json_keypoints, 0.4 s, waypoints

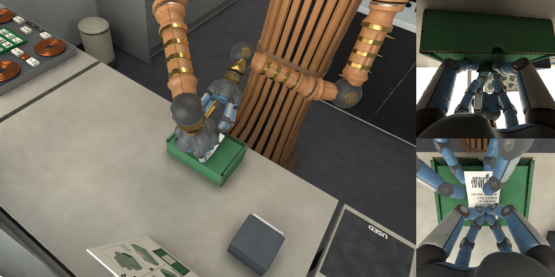R 712 5 96, -34 0 -94, 66 71 -24, 5, tips 0 -14 179, 14 -1 179, 2 10 178, -10 -2 178. L 636 -17 116, 79 12 -60, -51 66 -54, 50, tips 0 35 179, 35 0 179, 0 -34 179, -35 0 179. Base. Camera 1215 288 871, -56 -29 -78, -57 82 10
{"right": {"points": [753.1, 5.3, 209.1, 704.3, -3.7, 99.1, 720.5, 13.8, 93.2], "thumb": [0.0, -13.8, 179.4], "index": [14.2, -1.0, 179.5], "middle": [1.7, 10.5, 177.7], "ring": [-10.3, -1.7, 177.8]}, "left": {"points": [541.8, -31.3, 188.0, 618.6, 5.8, 96.7, 654.4, -40.4, 134.6], "thumb": [0.0, 34.8, 179.4], "index": [35.3, 0.0, 179.0], "middle": [-0.3, -34.4, 178.6], "ring": [-34.6, 0.1, 178.9]}, "base": [0.0, 0.0, 0.000]}

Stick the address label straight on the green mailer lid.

{"right": {"points": [751.1, 5.3, 200.8, 699.5, -6.2, 91.9, 720.6, 16.5, 84.2], "thumb": [0.0, -12.4, 178.7], "index": [13.0, 0.1, 179.4], "middle": [-4.3, 19.5, 181.8], "ring": [-19.4, 5.5, 181.9]}, "left": {"points": [541.0, -32.0, 192.1, 612.4, 4.9, 96.5, 650.2, -40.6, 132.1], "thumb": [0.0, 34.2, 178.5], "index": [35.7, 0.4, 179.2], "middle": [-0.7, -33.8, 178.2], "ring": [-35.2, 0.1, 178.7]}}
